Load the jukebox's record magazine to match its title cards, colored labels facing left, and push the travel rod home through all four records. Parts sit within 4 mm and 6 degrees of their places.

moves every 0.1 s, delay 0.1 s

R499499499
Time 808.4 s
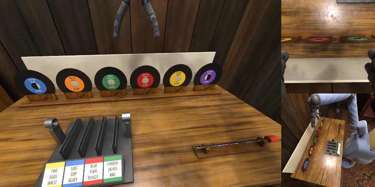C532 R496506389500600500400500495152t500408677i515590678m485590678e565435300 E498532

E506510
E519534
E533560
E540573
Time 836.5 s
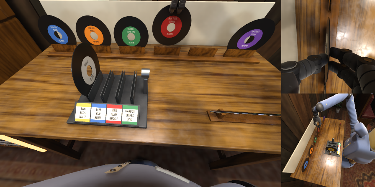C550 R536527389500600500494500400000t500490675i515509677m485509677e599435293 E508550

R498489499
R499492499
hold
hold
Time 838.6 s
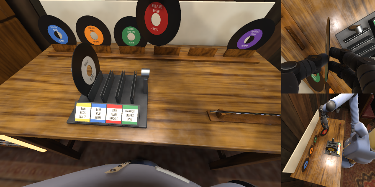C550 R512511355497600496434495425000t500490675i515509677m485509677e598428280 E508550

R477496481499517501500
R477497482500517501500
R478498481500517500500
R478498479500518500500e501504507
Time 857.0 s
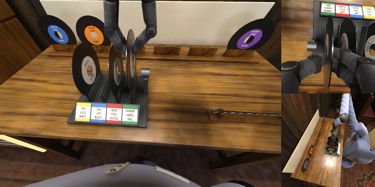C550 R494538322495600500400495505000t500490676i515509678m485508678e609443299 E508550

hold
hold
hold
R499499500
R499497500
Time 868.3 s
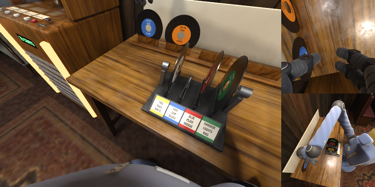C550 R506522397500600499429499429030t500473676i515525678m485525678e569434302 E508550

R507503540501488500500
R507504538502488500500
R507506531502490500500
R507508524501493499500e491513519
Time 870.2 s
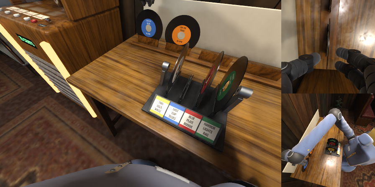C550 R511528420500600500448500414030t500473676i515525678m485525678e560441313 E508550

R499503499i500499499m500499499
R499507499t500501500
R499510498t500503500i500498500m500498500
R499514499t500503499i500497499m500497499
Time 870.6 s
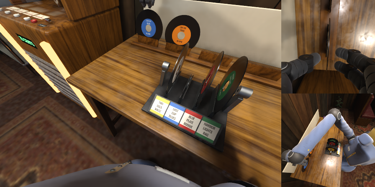C550 R511531420500600500448500414027t500474676i515524678m485524678e562442314 E508550

R499516499t500502500i500498500m500498500
R499516499t500503499i500498499m500498499
R499513499t500501501i500500501m500500501
R499508499t500504499i500497500m500497500
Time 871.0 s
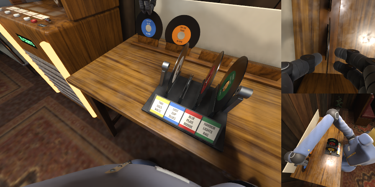C550 R511537420500600500448500414022t500477676i515522677m485522677e566445317 E508550

R499505499t500499501i500500501m500500501
hold
hold
hold
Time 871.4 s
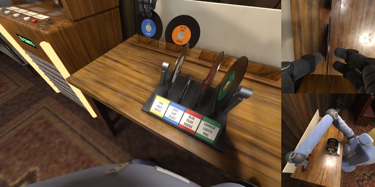C550 R511539420500600500448500414022t500477677i515521678m485522678e567445317 E508550

Rt500505500i500495500m500495500
hold
Rt500506500i500494500m500494500
Rt500505500i500494500m500494500
Rt500505500i500494500m500494500
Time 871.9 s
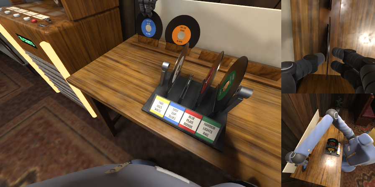C550 R511539420500600500448500414010t500483677i515515678m485515678e567445317 E508550

Rt500505500i500494500m500494500
Rt500505500i500494500m500494500
Rt500505500i500495500m500495500
Rt500503499i500497499m500497499
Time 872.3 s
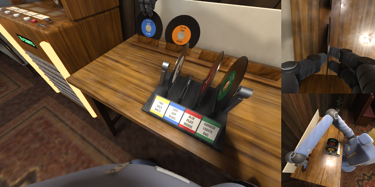C550 R511539420500600500448500414000t500488677i515509679m485509679e567445317 E508550

Rt500508496i500494497m500494497
Rt500513493i500490495m500490495
Rt500514493i500490495m500490495
Rt500515493i500488495m500489495
R499498499
R499496499
R499492499
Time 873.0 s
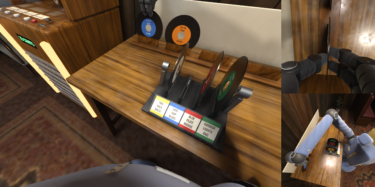C550 R511539420500600500448500414000t500489676i515508678m485508678e567445317 E508550

R499488499
R499484499
R499482499500500499500
R498480499
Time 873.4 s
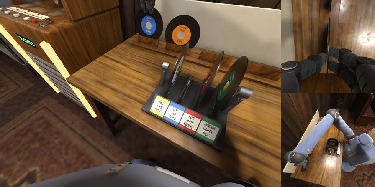C550 R511534420500600500448500414000t500489676i515508678m485508678e564443315 E508550

R498480499
R499481499
R500484499
R499487499
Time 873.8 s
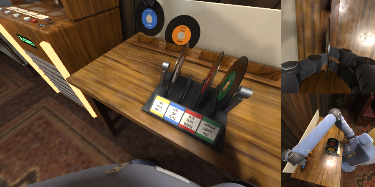C550 R511527420500600500448500414000t500489676i515508678m485508678e559441312 E508550

R499490500
hold
R499497499
hold
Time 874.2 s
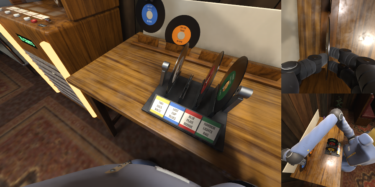C550 R511524420500600500448500414000t500489676i515508678m485508678e557440312 E508550

hold
hold
R498498495499502500500
R497496490499505501500
R496492483499508501500
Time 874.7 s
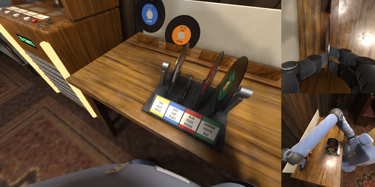C550 R511523419500600499447499415000t500489676i515508678m485508678e558440311 E508550

R496490477498510502500
R495488470498513502500
R498487467498516502500
R503486467498518501500e522492485
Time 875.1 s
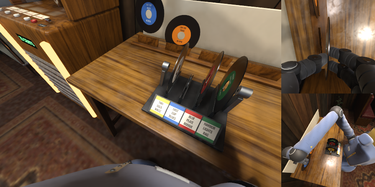C550 R510520411498600498436497423000t500489676i515508678m485508678e564438308 E508550

R507487469498518500500e518489480
R509487470499518500500
R512486471499518500500e524492482
R516486472499518500500e522490476
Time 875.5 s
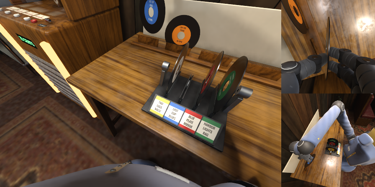C550 R513514396496600498416495445000t500489676i515508678m485509678e578433299 E508550

R517486471499517500500e521490474
R518487470499517500500
R520488472499518500500e528497481
R522490474499518500500e523494475
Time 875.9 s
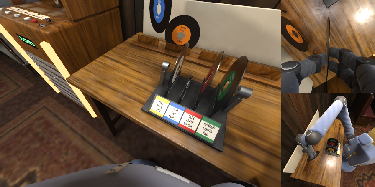C550 R521509385495600499405495468000t500489676i515508678m485508678e589430288 E508550

R523492475499518500500e521494474
R523493476500517499500
R524493478500517499500
R526493479499518500500
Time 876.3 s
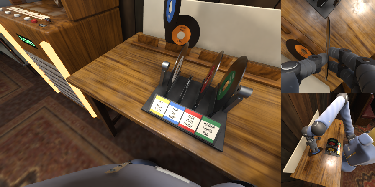C550 R531506375495600500400495493000t500489676i515508678m485508678e600428278 E508550

R527494478499518500500e525501481
R527494478499518500500e518496472
R527494477500517499500e516496469
R528494476500517499500
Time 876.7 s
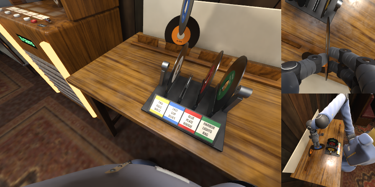C550 R542505367494600501402494517000t500489676i515508678m485508678e607428271 E508550

R529496475499517499500
R525499471499516500500e527506477
R518502467500514500500
R510505462500511499500
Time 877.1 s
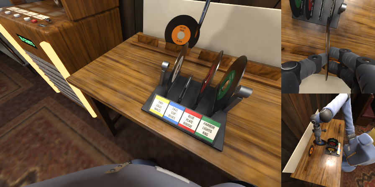C550 R554503357495600502408494540000t500489676i515508678m485508678e618429260 E508550

R502507460499509499500e524508479
R492510462499506499500
R486512464
R482516466e518510493
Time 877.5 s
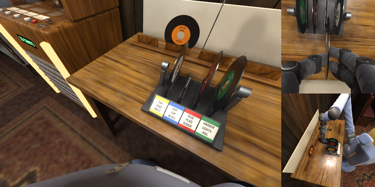C550 R556507342496600503415495552000t500489676i515508678m485508678e629433251 E508550

R480518468
R480520470e522515507
R481521472
R484522476
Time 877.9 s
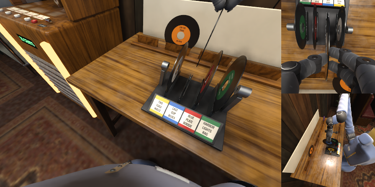C550 R548516327497600503415496552000t500489676i515508678m485508678e637439252 E508550

R487520481
R490515487
R493510492
R496504496
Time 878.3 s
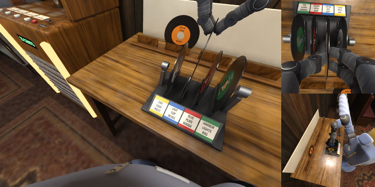C550 R543524320497600503415496552000t500489676i515508678m485508678e640441255 E508550

hold
R499499499500500501500
hold
R499499499
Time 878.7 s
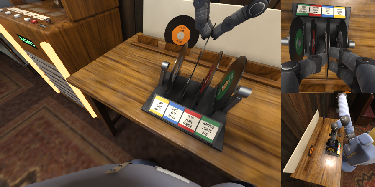C550 R543525320496600503415495552000t500489676i515508678m485508678e642442255 E508550

hold
R498500499
R498502499
R499505500
R499506500e504504500
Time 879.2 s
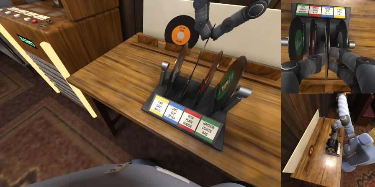C550 R543525319496600503415495552000t500489676i515508678m485508678e642443256 E508550

R498505500
R498503499
hold
hold
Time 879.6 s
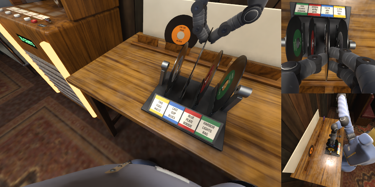C550 R543527320496600502415495552000t500489676i515508678m485508678e642443256 E508550

hold
R499500499
R499502499
R499504499
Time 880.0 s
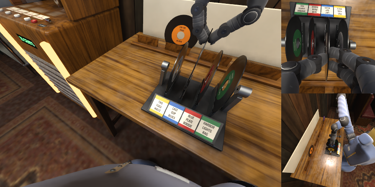C550 R543528320496600502415495552000t500489676i515508678m485508678e642443256 E508550

R499506499
R499507499
R499506499e509509510
R498504499e510511513
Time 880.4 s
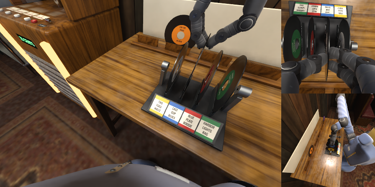C550 R543531320496600503415495552000t500489676i515508678m485508678e644445259 E508550

R499503500
Re506507506
hold
R498499499
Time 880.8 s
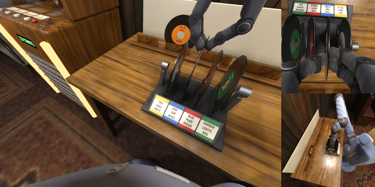C550 R543532320495600502415495552000t500489676i515508678m485508678e645447262 E508550

hold
hold
R499501499
R499504499
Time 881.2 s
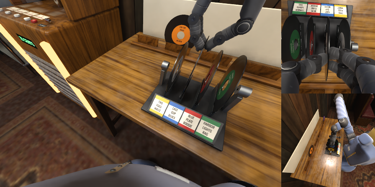C550 R543532320496600502415495552000t500489676i515508678m485508678e645447263 E508550

R499507499
R499509499
R499510499
R499510499
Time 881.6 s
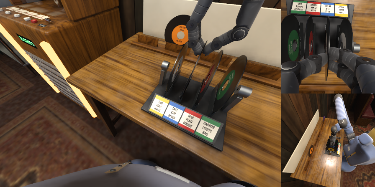C550 R543536320496600502415495552000t500489676i515508678m485508678e646449265 E508550

R499508499
R499505499
hold
hold
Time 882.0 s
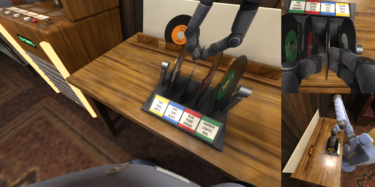C550 R543539320496600502415495552000t500489676i515509678m485509678e647450266 E508550

Rt500510496i500491496m500492497
Rt500503499i500497499m500497499
R499500499t500499500i500501500m500501500
Rt500498500i500502500m500502500e503501497
Rt500497500i500503500m500503500
Rt500496500i500504500m500504500
Rt500494500i500507500m500506500
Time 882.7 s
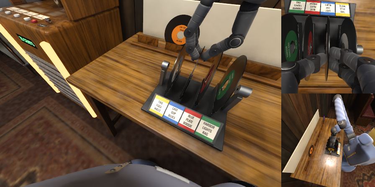C550 R543539320495600502415495552004t500485677i515512678m485512678e647450265 E508550

Rt500496500i500505500
hold
hold
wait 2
R499496499
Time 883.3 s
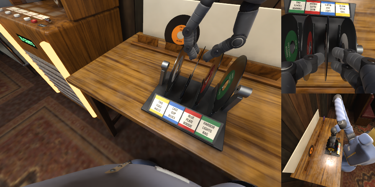C550 R543539320495600502415495552013t500482677i515517678m485517678e647450265 E508550

R499492499
R498487499
R499483500t500498500i500502500m500502500
R499478499e498494489
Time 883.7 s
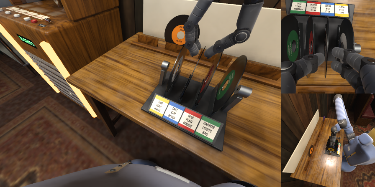C550 R543535320495600503415495552013t500481677i515517678m485517678e646448264 E508550

R499475499t500497500i500504500m500504500
R499476499t500497500i500504500m500504500
R499480500500500500500t500497500
R499485500t500497500i500503500m500503500
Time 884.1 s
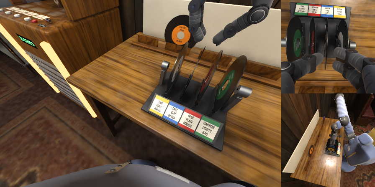C550 R543525320495600503415494552021t500478677i515521678m485521678e644445260 E508550

R499490499e499496493
hold
hold
R499499499
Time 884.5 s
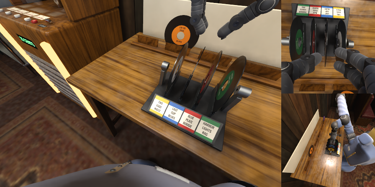C550 R543523320495600503415494552025t500476677i515523678m485523678e643444258 E508550

hold
hold
B499499495
B498496486
B497494475
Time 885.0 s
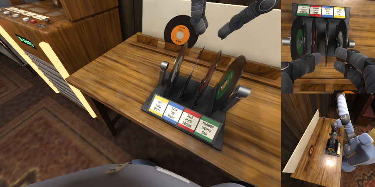C550 R543523320495600502415495552025t500476677i515523678m485523678e643444259 E508550

B495491464
B493488453
B491486444
B490484436
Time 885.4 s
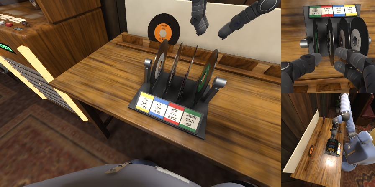C550 R543523319495600502415495552025t500476677i515523678m485523678e643444257 E508550

B490483430
B489482424
B488480420
B487479417
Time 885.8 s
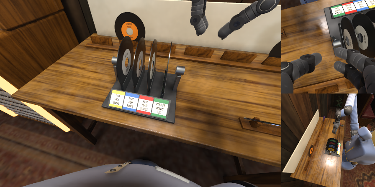C550 R543523319495600502415495552025t500476677i515523678m485523678e643444258 E508550

R499499499 B487479416
B487480417
B487481420
B488481424
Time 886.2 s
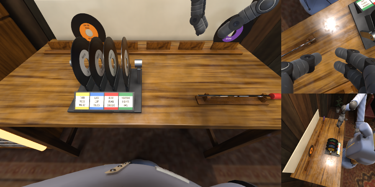C550 R543523320495600502415494552025t500476677i515523678m485523678e640444263 E508550

B489482428
B490484435
B491486444
B493488453
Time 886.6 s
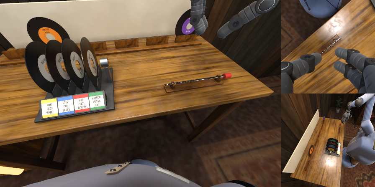C550 R543523320495600502415494552025t500476677i515523678m485523678e641444262 E508550

B495491462
B496494473
B498496484
hold
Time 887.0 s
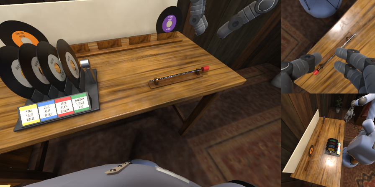C550 R543523320495600503415494552025t500476677i515523678m485523678e643444259 E508550

hold
hold
hold
hold
